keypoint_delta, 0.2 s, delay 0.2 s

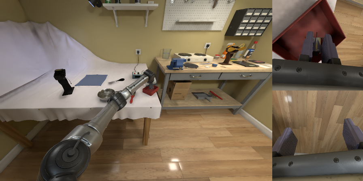R 443 275 -134, 0 100 0, 34 0 -94, 94. L 143 451 744, 22 86 45, 96 -26 3, 20. Base. Head 70 34. Camera 510, 0 56 83, 100 0 0

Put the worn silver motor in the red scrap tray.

R500500500 L500516501521495499479507497 B500500500
